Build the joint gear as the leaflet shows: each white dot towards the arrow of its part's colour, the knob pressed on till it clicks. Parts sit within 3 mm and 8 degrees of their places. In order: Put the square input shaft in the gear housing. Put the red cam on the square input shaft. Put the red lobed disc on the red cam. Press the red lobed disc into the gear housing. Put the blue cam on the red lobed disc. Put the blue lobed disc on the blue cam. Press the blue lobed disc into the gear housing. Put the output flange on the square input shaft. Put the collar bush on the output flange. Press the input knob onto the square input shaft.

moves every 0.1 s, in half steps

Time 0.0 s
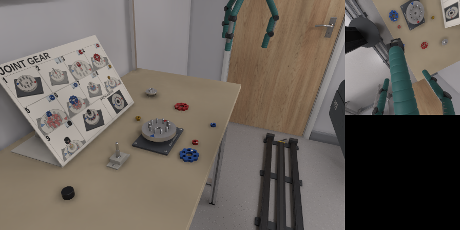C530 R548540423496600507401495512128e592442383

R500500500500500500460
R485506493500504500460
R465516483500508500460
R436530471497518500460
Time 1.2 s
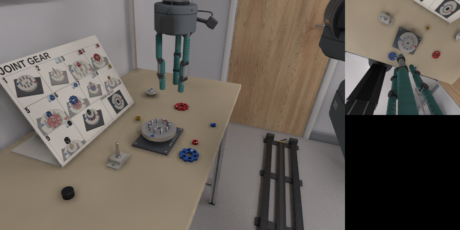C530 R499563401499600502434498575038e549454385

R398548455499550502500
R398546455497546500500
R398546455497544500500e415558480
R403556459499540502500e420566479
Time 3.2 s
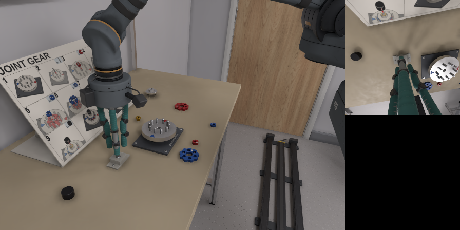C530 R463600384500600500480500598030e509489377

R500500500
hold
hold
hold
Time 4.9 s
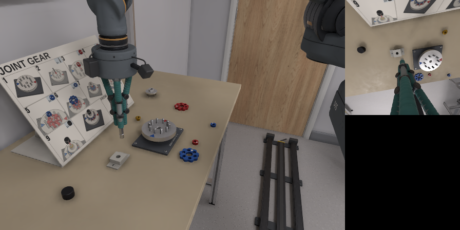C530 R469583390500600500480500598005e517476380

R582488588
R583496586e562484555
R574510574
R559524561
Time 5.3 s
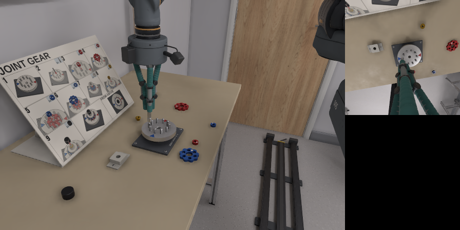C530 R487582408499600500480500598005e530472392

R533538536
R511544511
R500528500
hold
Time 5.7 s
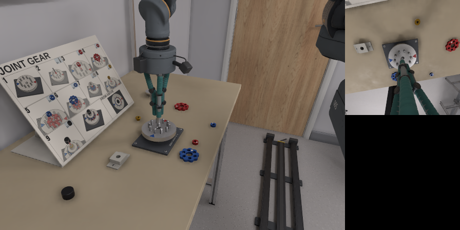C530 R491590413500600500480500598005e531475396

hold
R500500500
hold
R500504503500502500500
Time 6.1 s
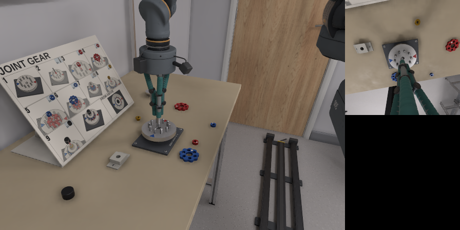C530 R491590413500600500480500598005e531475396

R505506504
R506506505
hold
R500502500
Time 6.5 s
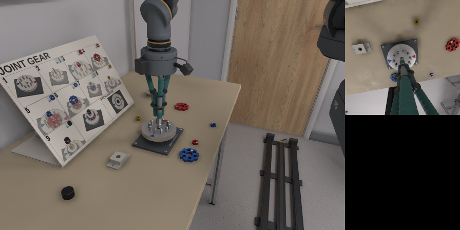C530 R492591414500600500481500598005e531476396

R500504500
R500506500
R500506500
R500506500
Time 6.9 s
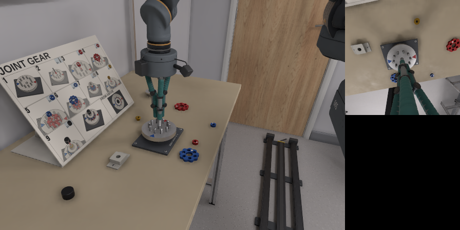C530 R492592414500600500481500598005e530477396

R500508500
R500510500
R500512500
R500510500
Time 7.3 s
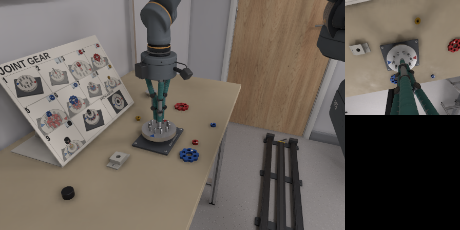C530 R492594414500600500481500598005e530478397

R500506500500500500518
hold
R500502500
hold
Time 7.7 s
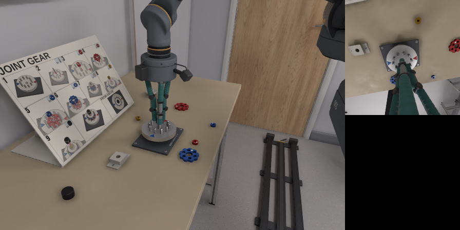C530 R492595414500600500481500598019e529479397

hold
hold
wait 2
R500470500
R503444500500506500520
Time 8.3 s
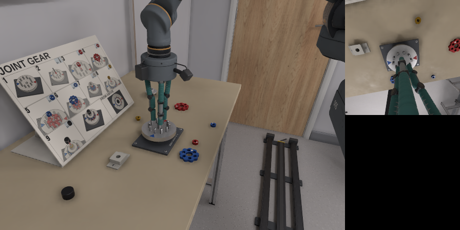C530 R492593414500600501481499598024e530477397

R525444494500530500500
R550462488500556500500
R563490487500574500500
R568518487498586499500
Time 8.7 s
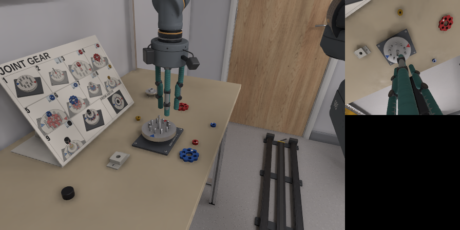C530 R501585412499600501518499598044e538468395

R567532485498590499500e532498501
R564534486498590499500
R564542486498590499500
R560552488500586500500
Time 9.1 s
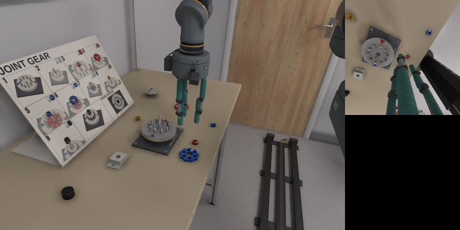C530 R515593408500600501576500565044e543469395

R540558493500564500500
R518550496500536500500
R507530498498516499500
R501510498
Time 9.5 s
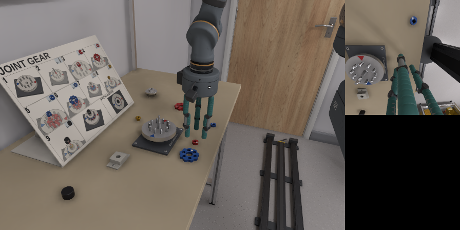C530 R521603407500600500593499536044e541475398

R500500500500500500500
hold
hold
R498516499499478502490
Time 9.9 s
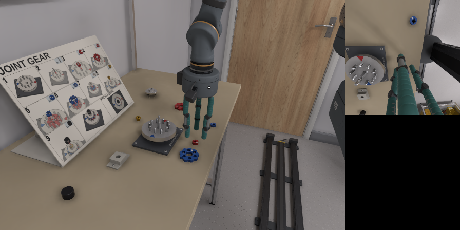C530 R521603407500600500593500536044e541475398

R500532497499460502500
R501536498500466500500
R500532500500480500479
R500520500500490500500
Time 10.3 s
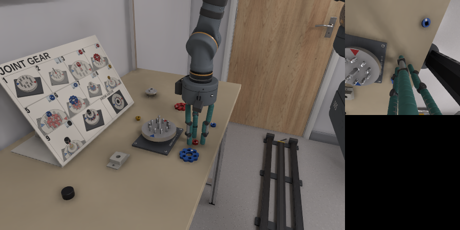C530 R521610407500600500582500557031e538481399

hold
hold
hold
hold
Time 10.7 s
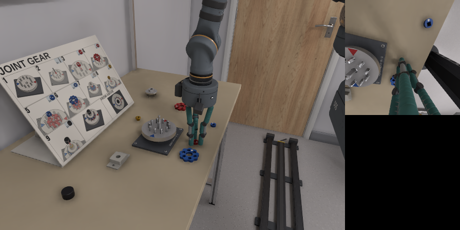C530 R521611407500600500581500558019e538481399

R500470500500492500500
R497438500500480500500
R489426501500450500500
R476432505500420500500
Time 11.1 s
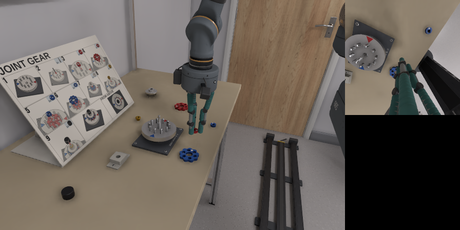C530 R519599407499600500562500578019e542473397

R463446509500408500500
R453460512500404500500
R452470511500404500500e492500497
R451474511500404500500
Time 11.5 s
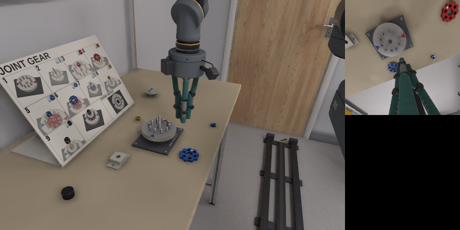C530 R509590410499600500495500600019e542469396

R450476512500404500500
R445476513500404500500
R439478514500406500500
R438482515502410501500
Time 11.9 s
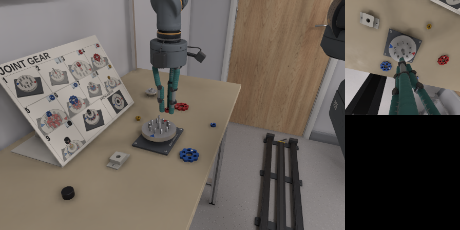C530 R497585413500600499430501572019e537470396

R456506512502434501500
R475528506502462501500
R490524503502482501500
R499508502
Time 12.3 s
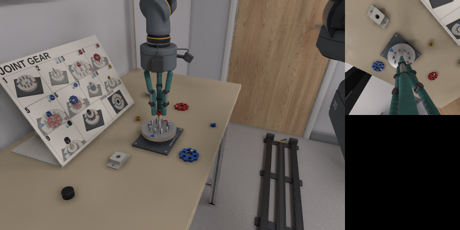C530 R492588414501600500414501551019e532475396

R500500500
hold
R500500500500502500500
R502504501500510500500
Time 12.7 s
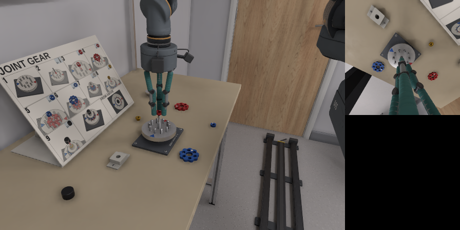C530 R492588414500600500415500552019e532475396

R502506501500516500500
R502508501
R500508500500504500500
R500510500
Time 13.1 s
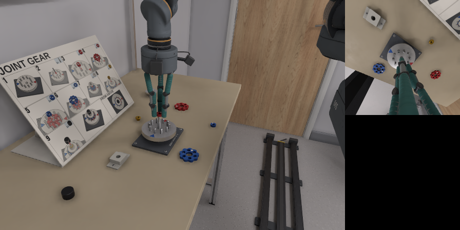C530 R492590414500600500418500558019e531476397

R500510500
R500510500
R500510500
R500510500
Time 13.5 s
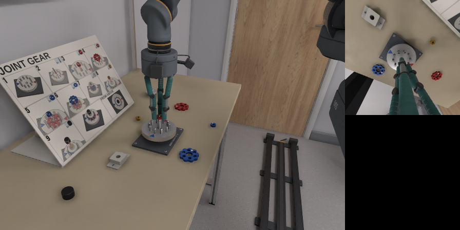C530 R492593414500600500418500558019e530477397

R500510500
R500510500
R500510500
R500510500
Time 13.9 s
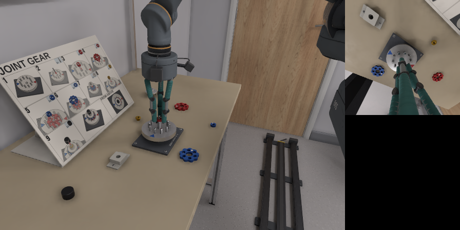C530 R492595414500600500418500558019e530478397

R500508500
R500506500
R500506500
R500506500
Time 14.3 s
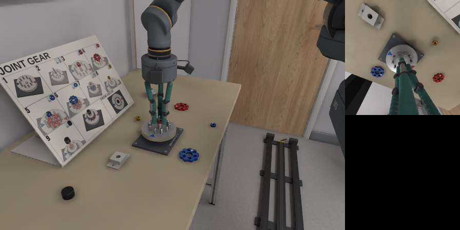C530 R492596414500600500418500558019e529480398

R500506500
R500506500500494500500
R500508500500490500500
R500510500500488500500
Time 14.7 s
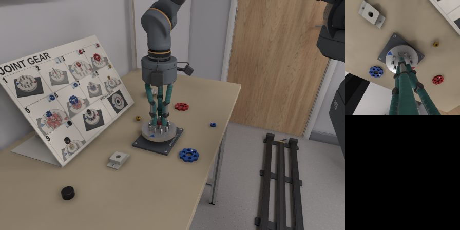C530 R492598414500600500415500553019e529481398

R500510500500488500500
R500508500500488500500
R500508500500488500500
R500510500500488500500
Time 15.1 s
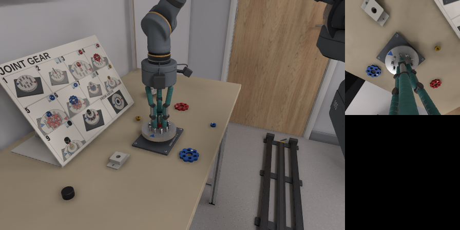C530 R492600414500600500411500545019e528482398

R500510500500490500504
R500506500500494500500
hold
hold
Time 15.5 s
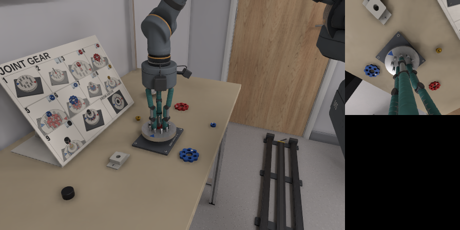C530 R492601414500600500409500542023e528483398

hold
hold
R500480500
R500458500
R500436500
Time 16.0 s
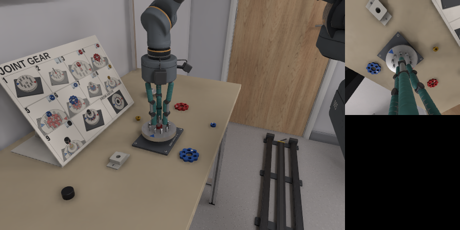C530 R492595414500600500409500542023e529480398

R500426500500498500540
R500438500500500500540
R501458498498500499540
R500478500498500499540
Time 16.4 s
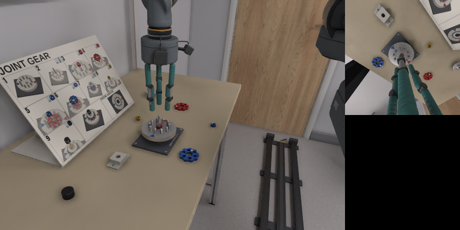C530 R492583414500600499409500542041e533471396

R499492502500500500540
R500500500500500500532
hold
hold
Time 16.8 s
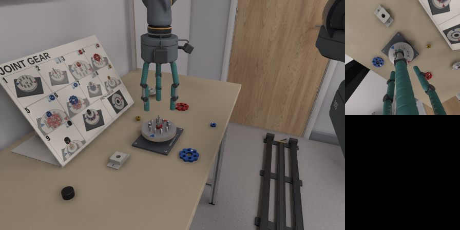C530 R492582414500600499409500542077e534471396

hold
hold
B500496500
B500484500
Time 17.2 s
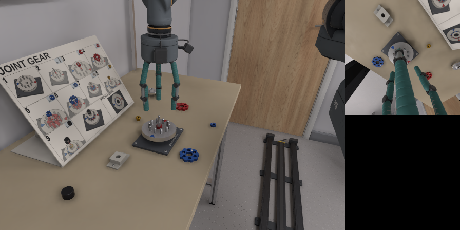C530 R492582415500600500409500542078e534471396

B500469500
B500456500
B500448500
B500447500
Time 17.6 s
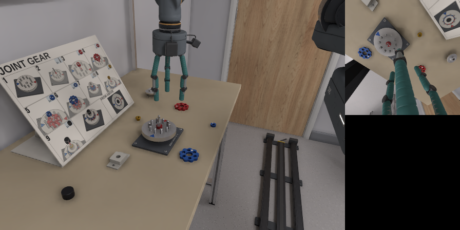C530 R500582434500600499409500542078e540471412

B500454500
B500466500
B500482500
hold
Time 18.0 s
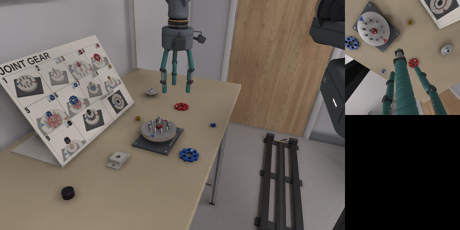C530 R505582446500600499409500542078e546471427

hold
hold
hold
hold
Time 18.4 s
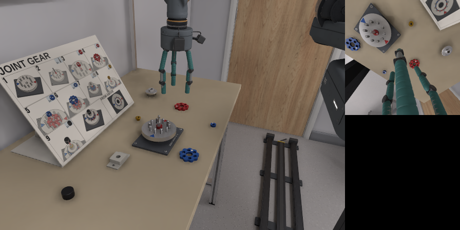C530 R504582445500600499409500542078e546471426

hold
hold
hold
hold
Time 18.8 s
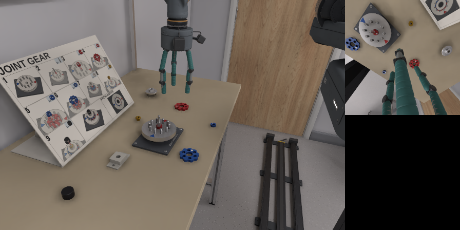C530 R505582445500600499409500542078e546471426

hold
R507510520500508500500
R514522541500518500500
R522538567500534500500
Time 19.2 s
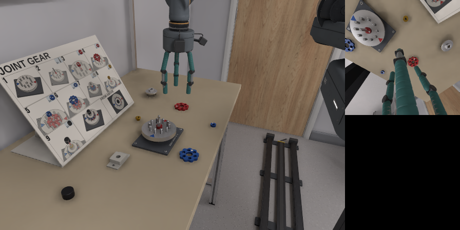C530 R507586451500600499414500550078e546473429

R525550582500546500500
R525562579500550500500
R520568563502546501500
R512562537503530500500
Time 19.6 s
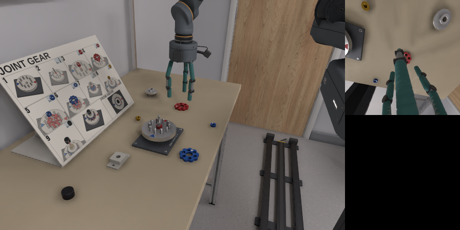C530 R512600467500600499436501577078e547484441

R503548515503514500500
R500526503
hold
R500500500502500501500
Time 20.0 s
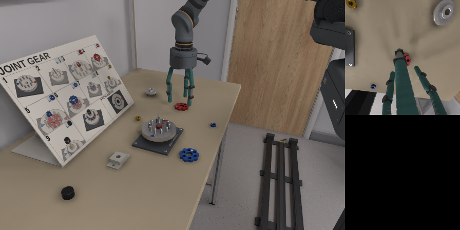C530 R512604468500600500439500579078e545489443

hold
R498500499
R498504499500500500488
R502524501499502502500
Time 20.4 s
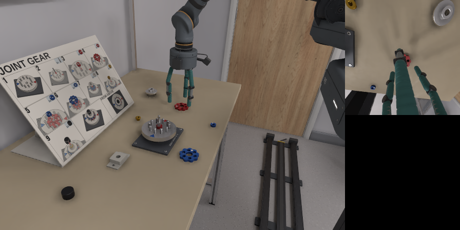C530 R512605467500600500439500579076e545489443

R503542502
R502532504
hold
hold
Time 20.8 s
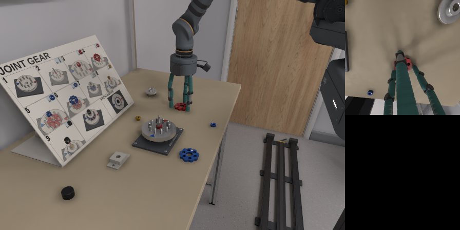C530 R512611468500600500440500580066e545493444

R501498498500500500482
hold
hold
hold
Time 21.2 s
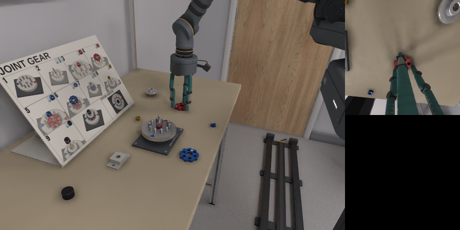C530 R512611468500600499440500580052e545493444

R500500500
hold
hold
hold
R498474499500504500500
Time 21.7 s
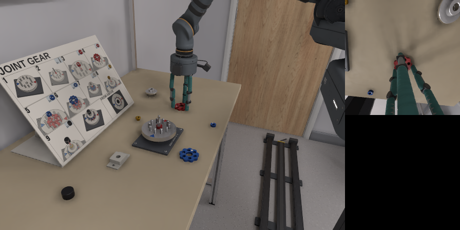C530 R512610468500600499440500580051e545493444

R494448491500510500500
R486438462500538500500
R475442433500566497500
R471454423500580497500e484460448
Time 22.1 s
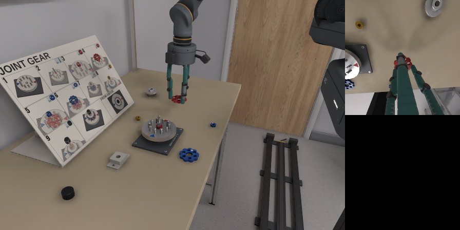C530 R508597458499600500472499596051e544482438

R470470424498584499500
R475478431498586499500
R475480433498588499500
R475480433498586499500
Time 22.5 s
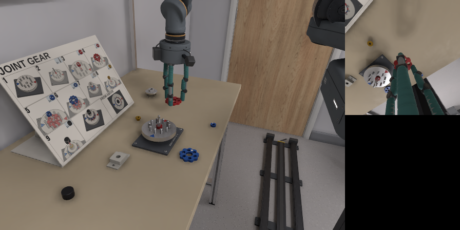C530 R503592443500600501537500593051e541476427

R475478433498586499500
R474478432498586499500
R473478429498586499500
R471476423500584500500
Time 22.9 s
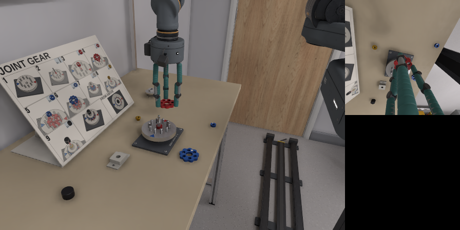C530 R497587427500600500586500551051e537471417

R469480419500578500500
R475504433500558500500e480506460
R482532454498536499500e480524477
R491546478
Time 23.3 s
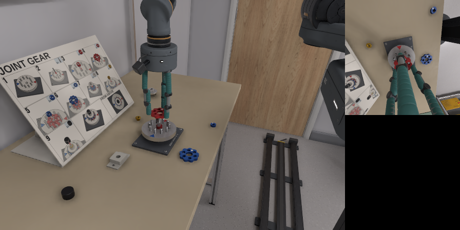C530 R492590414501600500599499515051e532472408

R496546495499504502500
R499530502
hold
hold
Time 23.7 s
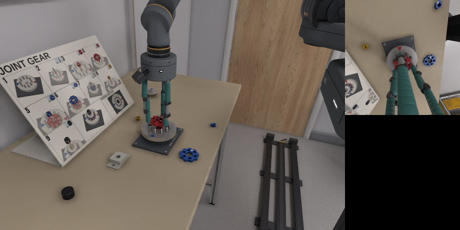C530 R492595414500600500599500515051e529476408

hold
hold
R501504498504502498500
R501506498507504498500
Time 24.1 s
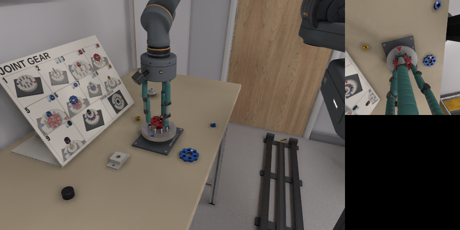C530 R492596414501600501599499514051e529476408

hold
R500504500501500498500
R500504500
R500504500
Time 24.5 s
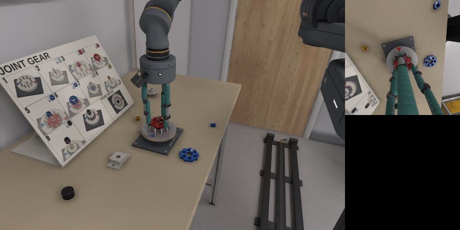C530 R492596414502600503599498513051e528477407

hold
R500502500
R500502500
hold
hold
